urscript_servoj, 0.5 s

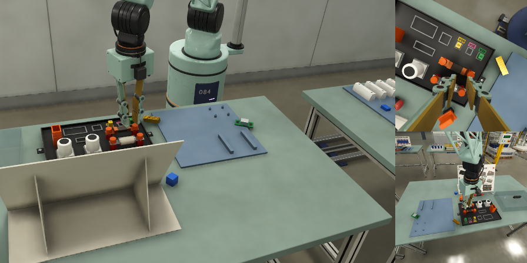R joints 42 33 105 0 43 120, 578 -495 893, -1 1 -100, -32 95 1, 28. Torso joints 5. Base. Camera 1671 -789 1617, -74 37 -56, 38 92 10
servoj([0.7344, 0.5817, 1.8275, -0.0031, 0.7452, 2.0881])
rq_move(214)
set_torso([0.005])
set_base([0.000, 0.000, 0.0000])

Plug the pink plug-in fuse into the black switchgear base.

servoj([0.6703, 0.7090, 1.5455, 0.0063, 0.8860, 1.7312])
set_base([0.000, 0.000, 0.0001])
